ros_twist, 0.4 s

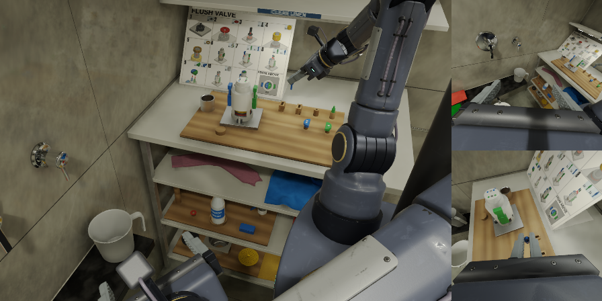R 296 -550 156, 70 -11 -71, -15 -99 0, 10. L 309 285 295, 68 -59 -44, -59 -79 17, 110. Base. Camera 116 498 707, 29 -72 -63, -93 -36 -1

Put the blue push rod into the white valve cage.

right_twist: {linear: {x: 0.194, y: 0.087, z: 0.089}, angular: {x: 0.01, y: 0.00, z: 0.36}}
right_gripper: {position: 0.000}
left_twist: {linear: {x: 0.000, y: 0.000, z: 0.000}, angular: {x: 0.00, y: 0.00, z: 0.00}}
left_gripper: {position: 0.110}
cmd_vel: {linear: {x: 0.000, y: 0.000}, angular: {z: 0.000}}
